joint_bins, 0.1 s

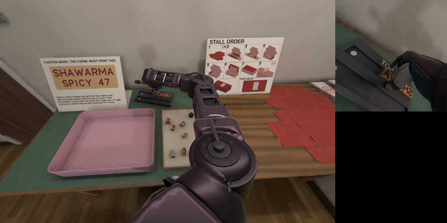R joints 69 60 -77 75 44 -76 83, 554 -460 42, 0 0 -100, 47 -88 0, 28, tips 13 11 104, 13 66 106, 6 37 57, -8 35 50, -18 34 46. Torso joints 605. Base. Head -49 49. Camera 102 -63 524, 43 -50 -75, -76 -65 0

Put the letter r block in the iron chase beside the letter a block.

136 130 120 129 133 129 126 85 128 128 128 128 128 128 128 128 128 128 128 128 128 128 128 128 128 128 128 128 128
